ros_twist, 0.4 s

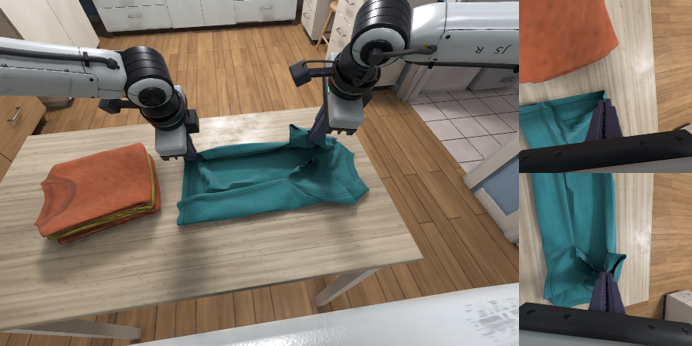R 506 -189 898, 31 3 -95, 94 -17 30, 2. L 535 101 843, 30 0 -95, 95 0 30, 3. Base. Head -8 54. Camera 143 -10 1277, 58 -8 -81, -14 -99 0

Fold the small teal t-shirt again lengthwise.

right_twist: {linear: {x: -0.089, y: 0.006, z: -0.050}, angular: {x: 0.10, y: -0.10, z: -0.40}}
right_gripper: {position: 0.004}
left_twist: {linear: {x: -0.027, y: -0.001, z: -0.015}, angular: {x: 0.01, y: -0.19, z: 0.00}}
left_gripper: {position: 0.002}
cmd_vel: {linear: {x: 0.000, y: 0.000}, angular: {z: 0.000}}
head: {pan: 0.00, tilt: 0.00}
